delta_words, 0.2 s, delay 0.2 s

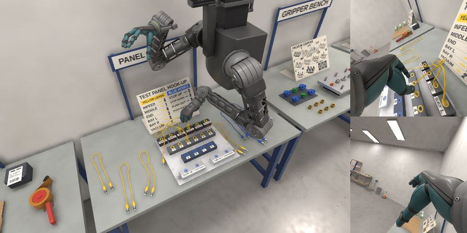R -184 373 818, -30 65 -70, -53 -72 -44, 96, tips 15 -12 123, 21 106 124, 4 106 125, -13 107 122. L -8 907 943, -10 99 7, 85 4 53, 14, tips 15 -26 124, 15 -68 125, 6 -43 74, -10 -40 66. Base. Camera 1109, -6 68 73, 100 9 0

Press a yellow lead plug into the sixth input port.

R right 0 L left 39 up 9 near 40 tipnear 15 cw 5 tipright 9t501499500i500500500m500500500r500500500 B500500500
